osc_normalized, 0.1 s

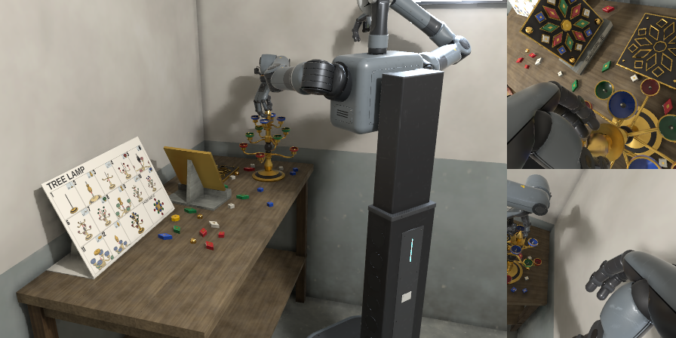R 422 -291 643, 0 1 -100, 99 16 1, 58, tips 17 10 123, 27 84 124, 6 84 124, -13 40 66. L 688 37 322, 5 -43 -90, 29 -86 42, 34, tips 17 -21 124, 26 -72 125, 6 -73 125, -13 -40 66. Base. Camera -1132 1182 810, 81 -48 -34, -51 -86 -2

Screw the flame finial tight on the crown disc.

[0.000, 0.000, 0.000, 0.000, 0.000, 0.000, -0.19, 0.000, 0.000, 0.000, 0.000, 0.000, 0.000, 0.000, 0.000, 0.000, 0.000, 0.000, 0.000, -0.005, -0.003, -0.003, 0.000, 0.010, 0.069, 0.44, 0.000, 0.053, 0.000, 0.004, -0.051, 0.001, 0.000, -0.052, 0.001, 0.000, 0.000, 0.000, 0.000, 0.000, 0.000]
